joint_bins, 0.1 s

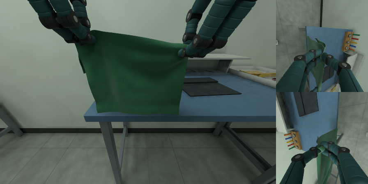R joints 91 58 -62 137 68 -95 -83, 404 -102 1052, 54 6 -84, -84 0 -54, 0, tips 0 -8 146, 12 5 147, -12 5 146. L joints 120 64 -90 137 77 -74 -78, 403 101 1077, 54 -5 -84, 84 0 54, 0, tips 0 7 147, 12 -6 147, -12 -5 148. Torso joints 481. Base. Head 0 29. Camera 199 0 1064, 88 0 -48, 0 -100 0

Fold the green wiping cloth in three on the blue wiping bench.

125 128 127 130 128 129 129 0 128 128 128 128 128 128 128 128 128 126 128 127 130 128 129 130 0 128 128 128 128 128 128 128 128 128 128 128 128 128 128 128
